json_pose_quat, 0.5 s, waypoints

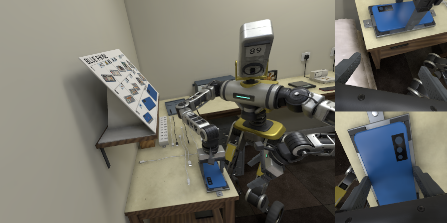R 460 45 27, 0 0 -100, 80 -61 0, 78. L 403 194 68, 27 -55 -79, -90 -44 0, 108. Base. Camera 903 416 612, -52 -75 -41, -76 62 -17
{"right": {"position": [0.460, 0.045, 0.027], "rotation": [0.001, 0.896, 0.444, 0.000], "gripper": 0.078}, "left": {"position": [0.403, 0.194, 0.068], "rotation": [0.172, 0.802, -0.500, 0.276], "gripper": 0.108}, "base": [0.000, 0.000, 0.000]}

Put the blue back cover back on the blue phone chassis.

{"right": {"gripper": 0.088}}
